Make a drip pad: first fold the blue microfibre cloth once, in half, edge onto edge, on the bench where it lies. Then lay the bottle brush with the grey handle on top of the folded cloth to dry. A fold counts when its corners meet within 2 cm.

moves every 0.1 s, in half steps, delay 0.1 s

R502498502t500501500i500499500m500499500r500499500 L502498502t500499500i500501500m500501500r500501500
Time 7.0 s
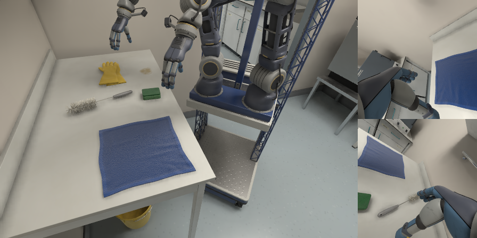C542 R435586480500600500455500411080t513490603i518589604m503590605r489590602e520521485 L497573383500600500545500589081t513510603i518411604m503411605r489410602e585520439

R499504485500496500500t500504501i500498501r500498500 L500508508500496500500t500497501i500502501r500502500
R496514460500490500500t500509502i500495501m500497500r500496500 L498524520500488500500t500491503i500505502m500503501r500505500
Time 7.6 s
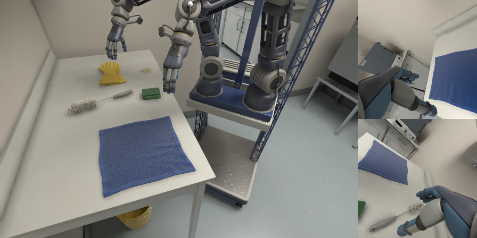C542 R432592464500600499468500405077t513496605i518584605m503587605r490586602e515522483 L495583390500600499530501595073t513501605i518419607m503413605r490417602e582521440

R484538405498474500500t500504500i500496500m500495500 L489562547498470500500t500498499i500497498r500504500
R486538405498474500500t500501500i500499500m500499500r500495500 L489562547498468500500i500498498m500505499r500505500
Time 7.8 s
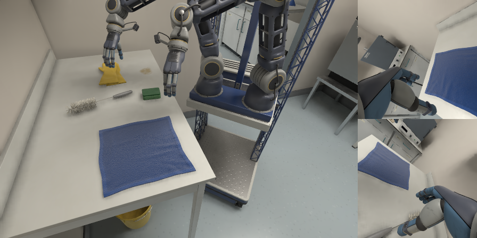C542 R430597454500600499478499402072t513497605i518582605m503583605r490582602e511524482 L493590395500600498519502598070t513501605i517421607m503417606r490419602e578522441

R487540403498474502500t500509501i500495501m500497500r500495500 L491562547498468500500t500495500i500503498m500504500r500505500
R485538403500474502500t500504500i500495500m500495500r500495500 L491562545500470502500t500495500m500506500r500505500
